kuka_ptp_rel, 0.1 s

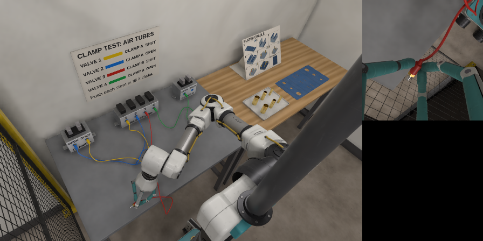R joints 73 13 -94 133 66 -80 -66, 287 183 961, -3 29 -96, -99 -11 0, 6, tips 0 -20 199, 3 2 199, -5 2 200. Torso joints 430. Base. Camera -47 306 1955, 47 -42 -78, -58 -81 8

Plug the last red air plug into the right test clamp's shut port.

PTP_REL {A1 0.03, A2 3.15, A3 0.26, A4 1.08, A5 -0.06, A6 -0.13, A7 0.70}
GRIP(11.5)
